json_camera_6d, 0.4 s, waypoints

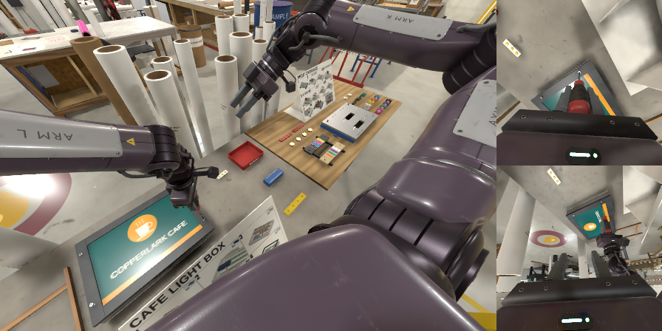R -33 -169 486, -67 62 40, 32 73 -60, 47. L -176 118 536, 0 63 77, 5 77 -63, 29. Base. Head -32 50. Camera 1578, 0 -63 -77
{"right": {"position": [-0.033, -0.169, 0.486], "rotation": [0.669, 0.277, 0.690, 0.319, 0.732, -0.602], "gripper": 0.047}, "left": {"position": [-0.176, 0.118, 0.536], "rotation": [0.999, -0.040, 0.029, 0.050, 0.773, -0.632], "gripper": 0.029}, "base": [0.000, 0.000, 0.000], "head": [-0.557, 0.879]}

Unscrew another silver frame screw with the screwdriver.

{"right": {"position": [-0.033, -0.169, 0.486], "rotation": [0.673, 0.273, 0.688, 0.319, 0.731, -0.603], "gripper": 0.047}, "left": {"position": [-0.176, 0.120, 0.539], "rotation": [0.991, -0.107, 0.085, 0.137, 0.765, -0.629], "gripper": 0.000}, "base": [0.000, 0.000, 0.000], "head": [-0.557, 0.879]}
